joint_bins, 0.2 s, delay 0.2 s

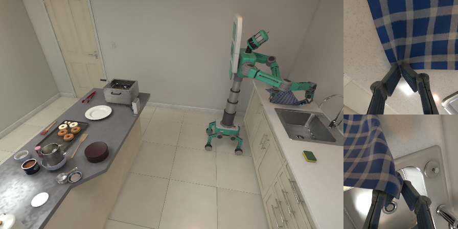R joints 82 34 90 65 -100 -62 -30, 717 -305 128, 34 11 -93, 84 -48 25, 3. L joints 90 -21 55 68 -75 -57 147, 410 -157 15, 0 0 -100, 88 -47 0, 3. Torso joints 485. Base. Camera -424 -2171 1107, -15 80 -58, 98 19 1

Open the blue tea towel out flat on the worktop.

139 125 129 130 135 110 130 0 142 138 142 138 132 114 113 0 127 128 128 128
